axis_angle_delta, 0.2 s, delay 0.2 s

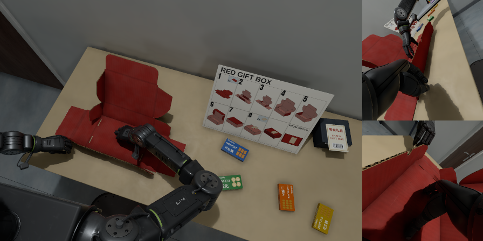R 409 -30 12, 2 5 -100, 17 98 5, 81, tips 12 -16 100, 17 89 104, 3 90 105, -10 90 102, -23 88 86. L 298 193 44, 4 -8 -100, -49 87 -9, 3, tips 13 -32 104, 18 -47 105, 3 -47 105, -11 -48 102, -23 -49 92. Base. Camera 140 -334 1027, 38 9 -92, 24 -97 0

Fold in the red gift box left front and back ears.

right position: -0.1 -0.3 -0.8; rotation: -0.91 0.42 -0.01 1.7; gripper: 7.7; thumb: 0.1 0.2 0.0; index: 0.1 0.0 0.0; middle: 0.0 -1.4 0.2; ring: 0.0 0.0 0.0; little: 0.0 0.0 -0.1
left position: 4.7 0.1 0.3; rotation: 0.43 -0.55 0.72 0.1; gripper: 0.3; thumb: 0.0 0.0 0.0; index: 0.0 0.0 0.0; middle: 0.0 0.0 0.0; ring: 0.0 0.0 0.0; little: 0.0 0.0 0.0
base: 0.0 0.0 0.0
